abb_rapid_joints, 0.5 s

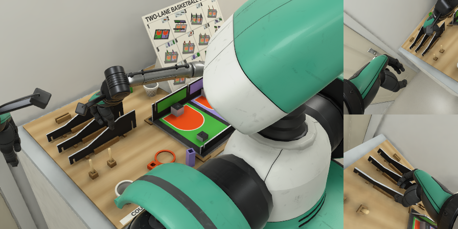R joints 84 20 -81 93 41 -89 67, 556 -4 93, 0 -14 -99, 100 0 0, 26, tips 15 26 124, 24 68 126, 6 67 125, -10 40 66, -22 39 60. L joints 78 84 -50 124 88 -74 21, 445 280 243, 0 0 -100, -94 34 0, 24, tips 15 -27 124, 24 -67 125, 6 -66 125, -10 -40 66, -22 -40 59. Torso joints 254. Base. Camera -110 368 707, 57 -54 -62, -69 -72 0
T_ROB_R: MoveAbsJ [84.1,20.0,-81.3,93.1,41.2,-89.1,67.4], vmax, fine, tool0;
T_ROB_R: g_MoveTo 26.2;
T_ROB_R: Set_thumb [15.1,26.2,124.0];
T_ROB_R: Set_index [23.8,67.7,125.5];
T_ROB_R: Set_middle [6.3,67.1,124.9];
T_ROB_R: Set_ring [-10.1,40.1,65.6];
T_ROB_R: Set_little [-21.7,39.4,59.9];
T_ROB_L: MoveAbsJ [78.0,84.1,-49.8,123.9,87.8,-74.1,20.8], vmax, fine, tool0;
T_ROB_L: g_MoveTo 24.4;
T_ROB_L: Set_thumb [15.5,-27.0,124.3];
T_ROB_L: Set_index [23.8,-66.5,125.5];
T_ROB_L: Set_middle [6.4,-66.4,125.5];
T_ROB_L: Set_ring [-9.7,-40.5,66.2];
T_ROB_L: Set_little [-21.6,-39.5,59.3];
Set_torso [254.5];
Set_base [0.0,0.0,0.0];

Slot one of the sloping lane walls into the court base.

T_ROB_R: MoveAbsJ [81.9,20.1,-82.5,92.5,39.0,-87.2,68.3], vmax, fine, tool0;
T_ROB_R: Set_thumb [15.1,26.3,124.4];
T_ROB_R: Set_index [23.8,67.6,125.2];
T_ROB_R: Set_middle [6.6,67.4,125.4];
T_ROB_R: Set_ring [-10.2,40.1,65.4];
T_ROB_R: Set_little [-21.5,39.4,60.1];
T_ROB_L: g_MoveTo 24.5;
T_ROB_L: Set_thumb [15.3,-26.7,124.2];
T_ROB_L: Set_index [23.8,-66.4,125.4];
T_ROB_L: Set_middle [6.5,-65.9,125.5];
T_ROB_L: Set_ring [-9.7,-40.5,66.3];
T_ROB_L: Set_little [-20.7,-39.5,58.9];
Set_base [0.0,0.1,0.0];
